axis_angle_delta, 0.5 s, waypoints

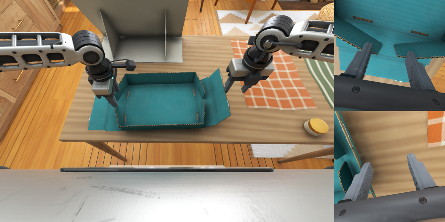R 405 -243 100, 0 0 -100, 4 -100 0, 55. L 391 188 76, 0 1 -100, -100 -4 -1, 53. Base. Head 0 63. Camera 101 0 523, 46 0 -89, 0 -100 0

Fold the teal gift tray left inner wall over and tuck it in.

right position: 0.1 2.4 0.7; rotation: 0.04 1.00 0.09 0.2
left position: -0.1 -0.2 -1.2; rotation: -0.91 0.36 -0.19 0.7; gripper: 5.7
base: 0.0 0.0 0.0
head: 0.1 -0.1
